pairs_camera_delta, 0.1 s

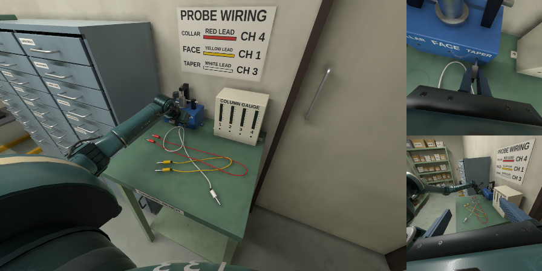R 344 -4 234, -79 -27 55, 59 -61 54, 110. L -93 -61 781, 26 28 93, 91 25 -33, 13. Base. Head 30 38. Camera 1314, 0 -79 -62

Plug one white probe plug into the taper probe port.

R: position x=+0 y=+0 z=+0 | L: position x=+7 y=-10 z=+11 rotation rx=+0.6 ry=-0.2 rz=+0.3 grip=-12 | base forward=+0 left=+0 turn_left=+0.0
